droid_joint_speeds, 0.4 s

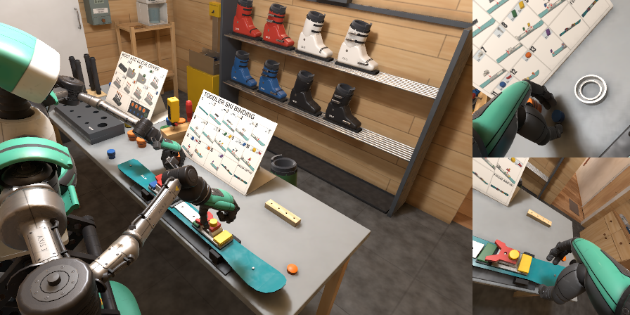R joints 92 91 -86 134 62 -62 49, 431 -296 177, 1 0 -100, 100 1 1, 47, tips 15 16 124, 24 78 126, 6 78 125, -10 40 66, -21 39 59. L joints 71 63 -89 116 35 -59 69, 493 208 26, 0 1 -100, -100 1 0, 37, tips 15 -21 124, 23 -73 126, 6 -73 126, -10 -40 66, -22 -39 59. Torso joints 256. Base. Camera 121 -866 817, 45 71 -55, 86 -50 5

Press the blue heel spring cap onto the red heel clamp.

[0.00, 0.00, 0.00, 0.00, 0.00, 0.00, 0.00, 0.51, 0.000, 0.000, 0.000, 0.000, 0.000, 0.000, 0.000, 0.000, 0.000, 0.000, 0.000, 0.000, 0.000, 0.000, 0.000, -0.04, -0.03, -0.01, -0.04, -0.04, 0.03, 0.02, 0.62, 0.000, 0.000, 0.000, 0.000, 0.000, 0.000, 0.000, 0.000, 0.000, 0.000, 0.000, 0.000, 0.000, 0.000, 0.000, 0.000, 0.000, 0.000, 0.000]
